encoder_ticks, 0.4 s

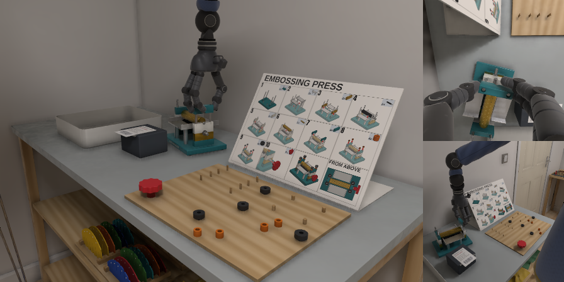R joints 86 20 -113 86 -65 -1 -25, 792 -54 157, -2 1 -100, -100 -2 2, 51, tips 0 -38 177, 15 23 175, -15 47 179. Torso joints 942. Base. Camera 107 -975 389, 58 76 -29, 79 -61 0
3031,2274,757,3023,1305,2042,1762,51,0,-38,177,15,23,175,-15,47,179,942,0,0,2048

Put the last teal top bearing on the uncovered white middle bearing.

3026,2273,756,3018,1309,2038,1759,35,0,-21,173,15,23,175,-15,18,174,942,0,0,2048
